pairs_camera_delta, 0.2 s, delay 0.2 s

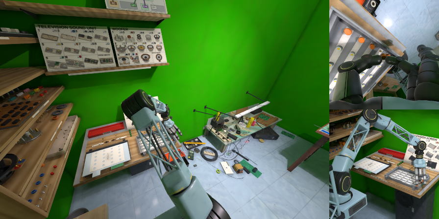R 57 243 1057, 25 89 39, 83 1 -55, 7, tips 0 -18 158, 30 96 176, 0 13 160, -30 95 176. Base. Camera 838, 0 -84 -54

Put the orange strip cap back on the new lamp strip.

position x=+1 y=+8 z=+3 rotation rx=+0.0 ry=+0.4 rz=+0.3 grip=-7 thumb thumb_x=+0 thumb_y=+8 thumb_z=-5 index index_x=+0 index_y=+0 index_z=+0 middle middle_x=+0 middle_y=-14 middle_z=-8 ring ring_x=+0 ring_y=+0 ring_z=+0
